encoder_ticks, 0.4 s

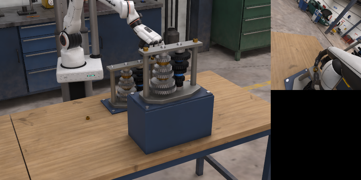R joints -34 17 87 4 48 -39, 583 428 1020, 0 0 -100, 62 79 0, 11, tips 18 44 154, 32 88 156, 9 63 108, -14 58 96, -30 56 86. Torso joints 425. Base. Camera 2315 79 1676, -90 13 -43, 16 99 -2
1660,2243,3035,2089,2595,1601,11,18,44,154,32,88,156,9,63,108,-14,58,96,-30,56,86,425,0,0,2048

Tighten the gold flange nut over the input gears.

1660,2243,3035,2089,2595,1601,0,11,55,153,37,78,155,9,63,107,-14,58,95,-30,56,86,425,0,0,2048
